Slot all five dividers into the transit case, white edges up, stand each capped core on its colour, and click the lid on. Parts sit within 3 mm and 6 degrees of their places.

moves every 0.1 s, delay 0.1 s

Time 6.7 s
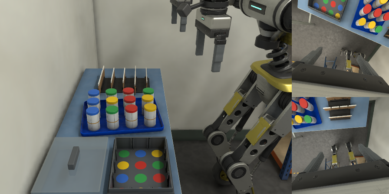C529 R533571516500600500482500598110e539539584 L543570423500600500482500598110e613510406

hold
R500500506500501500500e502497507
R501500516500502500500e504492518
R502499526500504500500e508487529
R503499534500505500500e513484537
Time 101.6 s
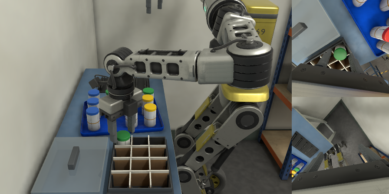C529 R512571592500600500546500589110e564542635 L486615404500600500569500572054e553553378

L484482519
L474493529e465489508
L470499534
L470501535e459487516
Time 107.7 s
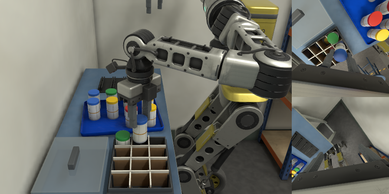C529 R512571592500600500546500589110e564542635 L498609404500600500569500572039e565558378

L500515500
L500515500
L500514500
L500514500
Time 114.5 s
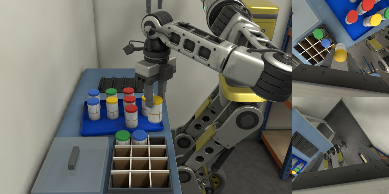C529 R512571592500600500546500589110e564542635 L509599412500600501569500572039e572562379

L503513480
L502515491
L501513498
L500507501
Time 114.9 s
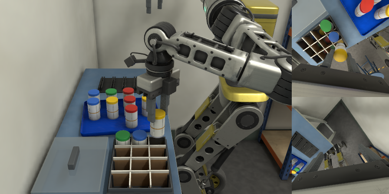C529 R512571592500600500546500589110e564542635 L510604404500600500569500572039e577562379

hold
hold
hold
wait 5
L500505500
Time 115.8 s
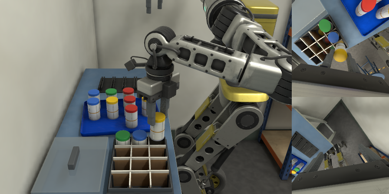C529 R512571592500600500546500589110e564542635 L510605404500600500569500572039e577562379

L501510500
L501513500
L500513500
L499514500
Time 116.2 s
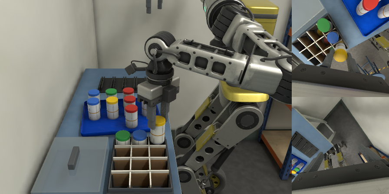C529 R512571592500600500546500589110e564542635 L511610404500600500569500572039e578562379

L499514500
L499514500e499502501
L499513500
L500512500
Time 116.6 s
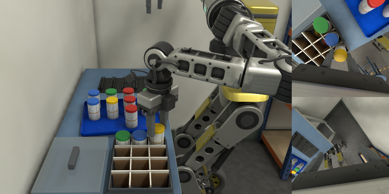C529 R512571592500600500546500589110e564542635 L510616404500600500569500572039e578562380

L501510500
L500508500
L500506500
hold
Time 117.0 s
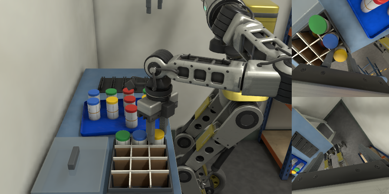C529 R512571592500600500546500589110e564542635 L510620404500600500569500572039e578562380

L500501500
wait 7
L500501500500500500515
hold
hold
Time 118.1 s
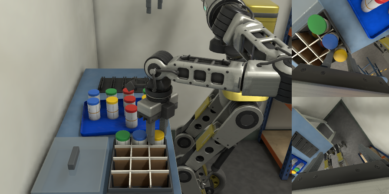C529 R512571592500600500546500589110e564542635 L510620404500600500569500572053e578562380

hold
hold
hold
L500494500
L501487500
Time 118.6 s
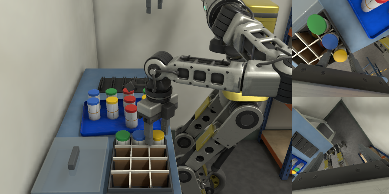C529 R512571592500600500546500589110e564542635 L510619404500600500569500572054e578562380

L500480501
L498476503e495502499
L490479512
L482485523
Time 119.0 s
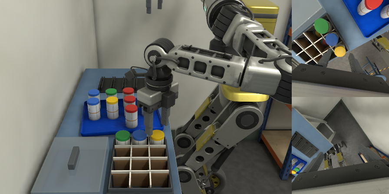C529 R512571592500600500546500589110e564542635 L509610407500600500569500572054e575562379

L475492531
L473498536
L472501537
L472501537
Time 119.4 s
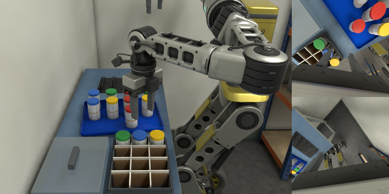C529 R512571592500600500546500589110e563542635 L497608421500600499569500572054e555554378

L473500537
L473500536e453480515
L473500535
L472500535
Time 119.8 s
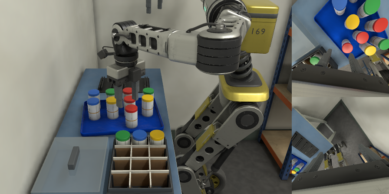C529 R512571592500600500546500589110e564542635 L485608437500600499569500572054e533546385

L472501535
L474502533
L481509524e474495520
L488516514
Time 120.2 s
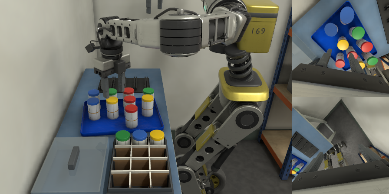C529 R512571592500600500546500589110e564542635 L474610451500600499569500572054e517542395

L495519506
L499519502
L500517500
L500513500
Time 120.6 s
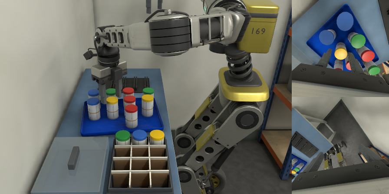C529 R512571592500600500546500589110e564542635 L473618452500600500569500572054e515545397

L500507500
hold
hold
hold
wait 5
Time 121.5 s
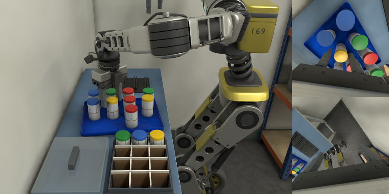C529 R512571592500600500546500589110e564542635 L473620452500600500569500572054e514545397

L501500500500500500494
L502500500500500500480
L502499500
L501500500
hold
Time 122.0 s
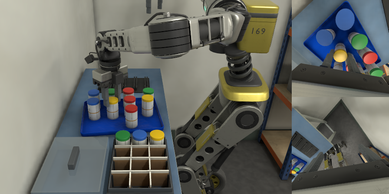C529 R512571592500600500546500589110e564542635 L474620452500600500569500572039e515545397

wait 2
L500493500
L500484500
L500476500
L500471499e505488498
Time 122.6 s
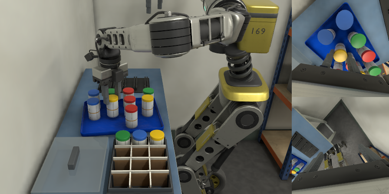C529 R512571592500600500546500589110e564542635 L474616453500600500569500572039e516544396

L500468499
L500467498
L502470491
L504475482
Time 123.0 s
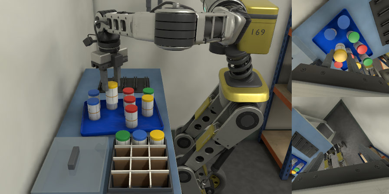C529 R512571592500600500546500589110e563542635 L474602452500600500569500572039e519539394

L506485470
L508494461
L509499457
L509501456
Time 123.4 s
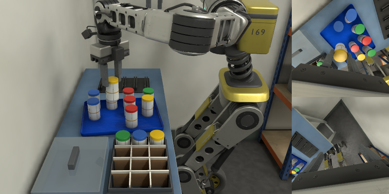C529 R512571592500600500546500589110e564542635 L477596437500600500569500572039e531543386

L508500456
L508499456
L509500456
L510501456
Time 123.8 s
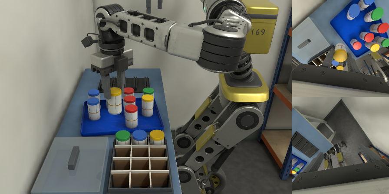C529 R512571592500600500546500589110e564542635 L481596418500600500569500572039e544549380

L509500456
L509500458
L508503460
L507506465
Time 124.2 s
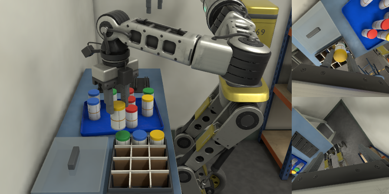C529 R512571592500600500546500589110e564542635 L485596399500600500569500572039e554553378

L504512478
L501517492
L500517499
L501514501
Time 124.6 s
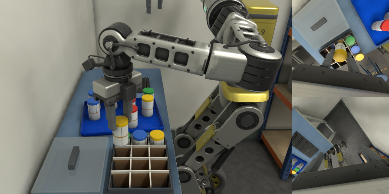C529 R512571592500600500546500589110e564542635 L486602391500600500569500572039e557555378

L501508501
hold
hold
hold
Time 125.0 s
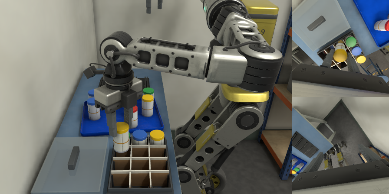C529 R512571592500600500546500589110e564542635 L486605392500600500569500572039e557555378

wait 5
L500505500
L501509501
L501512501
L500514500
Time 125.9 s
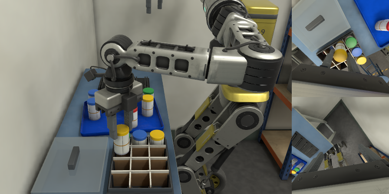C529 R512571592500600500546500589110e563542635 L487608392500600500569500572039e558555378

L500515499
L500515499
L500514500
L500514500
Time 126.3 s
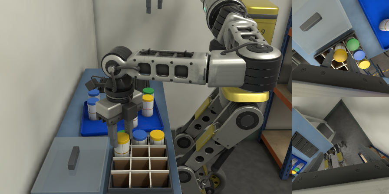C529 R512571592500600500546500589110e564542635 L487615392500600500569500572039e557555378

L499513500
L500511500
L500508501
L500506501
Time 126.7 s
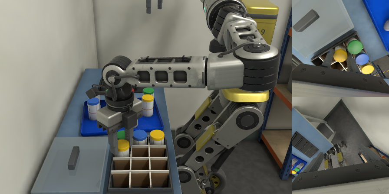C529 R512571592500600500546500589110e564542635 L487620392500600500569500572039e557555378

L500504500
hold
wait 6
L500502500500500500515
hold
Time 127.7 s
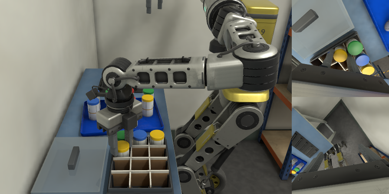C529 R512571592500600500546500589110e564542635 L486620392500600500569500572039e557555378

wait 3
L500500500
hold
hold
L500493500
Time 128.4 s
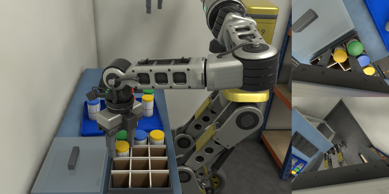C529 R512571592500600500546500589110e563542635 L486621392500600500569500572054e557555378

L500485500
L500478502
L500474506
L501479520
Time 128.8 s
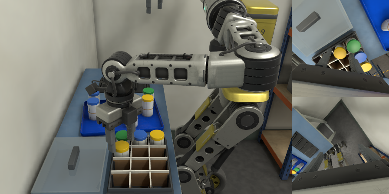C529 R512571592500600500546500589110e563542635 L486613393500600500569500572054e557554378

L503487535
L504494544
L504499548
L504502549
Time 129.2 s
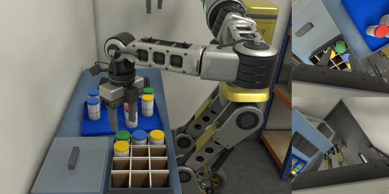C529 R512571592500600500546500589110e563542635 L488608408500600499569501572054e552553378

L503501549
L503501549
L504502547
L504508538e475493509
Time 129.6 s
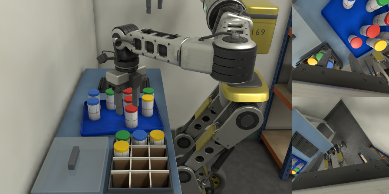C529 R512571592500600500546500589110e563542635 L489609430500600499569501572054e540551381

L504515527
L502519514
L500520504
L499517500
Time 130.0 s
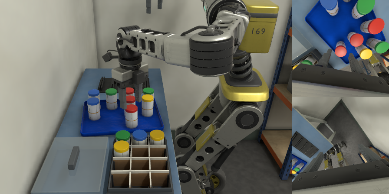C529 R512571592500600500546500589110e564542635 L490616440500600500569500572054e534550384

L500513500
L500507500
hold
hold
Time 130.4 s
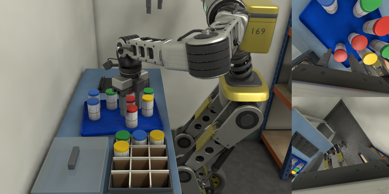C529 R512571592500600500546500589110e564542635 L490620439500600500569500572054e534551384

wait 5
L500501500
L501501500500500500494
L501500500
hold
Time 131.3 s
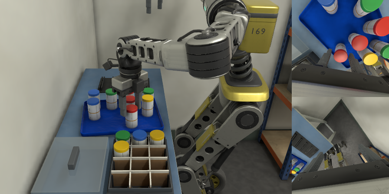C529 R512571592500600500546500589110e564542635 L490620439500600500569500572048e534551384

L501500500500500500486
hold
L500500500
hold
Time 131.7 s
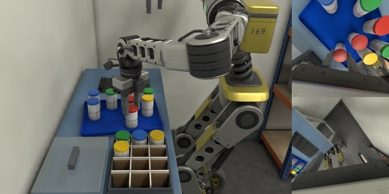C529 R512571592500600500546500589110e564542635 L491620439500600500569500572039e534551384

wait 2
L500493500
L500485501
L500477501
L500472500
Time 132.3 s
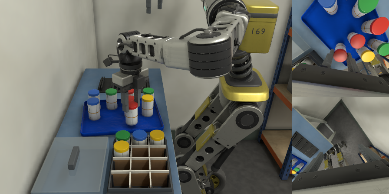C529 R512571592500600500546500589110e564542635 L491614440500600500569500572039e535550384

L500470500
L499469499
L500470493
L502473486
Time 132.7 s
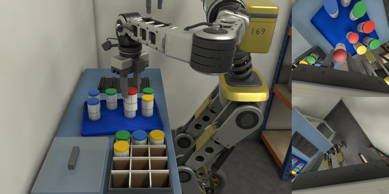C529 R512571592500600500546500589110e564542635 L490601438500600500569500572039e537548383

L505484474
L506495464
L507500459
L508501459e532513493
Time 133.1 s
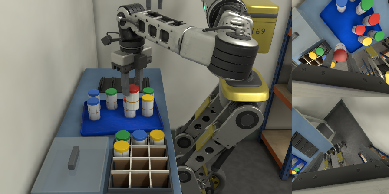C529 R512571592500600500546500589110e564542635 L493597424500600500569500572039e549551379

L508500458
Re499500500 L507500457e528513497
L506500458
L506500459
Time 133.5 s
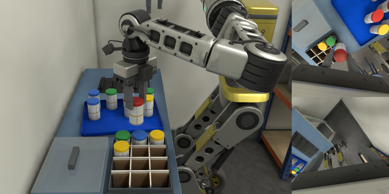C529 R512571592500600500546500589110e563542635 L496597406500600500569500572039e561556378

L506503462
L505507468
L503512480
L501516492
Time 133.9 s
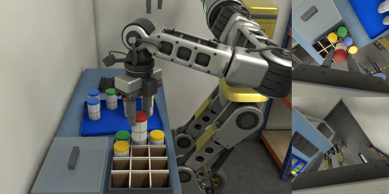C529 R512571592500600500546500589110e563542635 L498600392500600500569500572039e568558378

L500515499e502504501
L500512500
L500507500
hold
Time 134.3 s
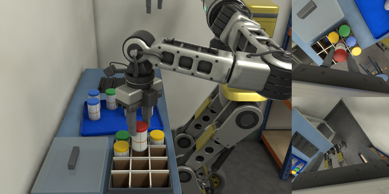C529 R512571592500600500546500589110e564542635 L499605392500600500569500572039e569559378

hold
hold
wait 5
L500504500
L500509500
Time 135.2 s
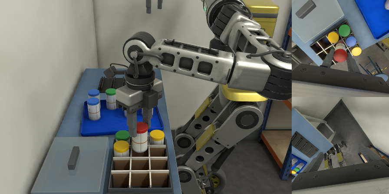C529 R512571592500600500546500589110e564542635 L499605392500600500569500572039e569559378

L500513500
L500514500
L500514499
L500514499
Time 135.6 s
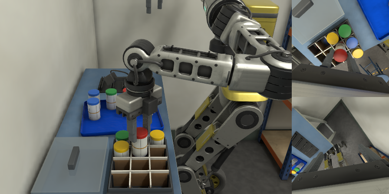C529 R512571592500600500546500589110e564542635 L498611392500600500569500572039e569559378

L500514500
L500514501
L501512501
L501509500
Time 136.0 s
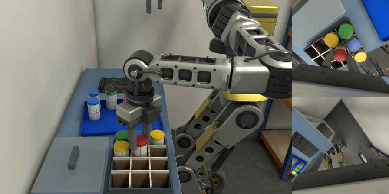C529 R512571592500600500546500589110e564542635 L499617392500600500569500572039e569558378

L500507499
L500506499
L500503500
hold
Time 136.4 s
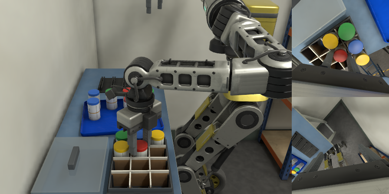C529 R512571592500600500546500589110e564542635 L499620392500600500569500572039e569558378

hold
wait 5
L500500500500500500515
hold
hold
